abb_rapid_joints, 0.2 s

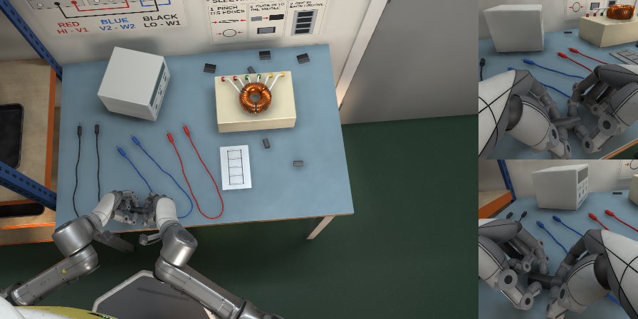R joints 9 33 -62 124 -2 -51 86, 422 17 7, -6 64 -77, 100 10 0, 6, tips 17 35 122, 18 66 124, 7 49 67, -11 46 60. L joints -7 21 -48 129 -12 -65 75, 419 40 11, 10 -55 -83, -98 -18 0, 6, tips 17 -34 123, 19 -66 124, 7 -47 79, -11 -44 70. Torso joints 750. Base. Camera 223 -345 1382, 29 8 -95, 21 -98 -2
T_ROB_R: MoveAbsJ [9.4,32.8,-61.7,124.4,-1.9,-51.0,86.0], vmax, fine, tool0;
T_ROB_R: g_MoveTo 6.1;
T_ROB_R: Set_thumb [17.2,35.1,121.8];
T_ROB_R: Set_index [18.5,66.1,124.2];
T_ROB_R: Set_middle [7.0,48.8,67.3];
T_ROB_R: Set_ring [-10.9,46.3,60.4];
T_ROB_L: MoveAbsJ [-6.8,20.9,-48.3,129.4,-11.9,-65.2,75.0], vmax, fine, tool0;
T_ROB_L: g_MoveTo 6.0;
T_ROB_L: Set_thumb [16.9,-34.3,122.8];
T_ROB_L: Set_index [18.5,-65.9,124.1];
T_ROB_L: Set_middle [7.0,-47.0,78.5];
T_ROB_L: Set_ring [-11.1,-43.8,69.8];
Set_torso [750.2];
Set_base [0.0,0.0,0.0];

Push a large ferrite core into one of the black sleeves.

T_ROB_R: g_MoveTo 7.1;
T_ROB_R: Set_thumb [17.2,34.1,121.8];
T_ROB_R: Set_index [18.5,67.1,124.2];
T_ROB_R: Set_middle [7.0,48.8,67.2];
T_ROB_R: Set_ring [-10.9,45.5,60.9];
T_ROB_L: MoveAbsJ [-6.8,20.8,-48.3,129.3,-11.9,-65.1,75.0], vmax, fine, tool0;
T_ROB_L: g_MoveTo 3.6;
T_ROB_L: Set_thumb [17.1,-36.0,122.4];
T_ROB_L: Set_index [18.7,-64.1,123.3];
T_ROB_L: Set_middle [6.9,-47.3,77.9];
T_ROB_L: Set_ring [-11.1,-43.8,69.9];
Set_base [-0.1,0.0,0.0];
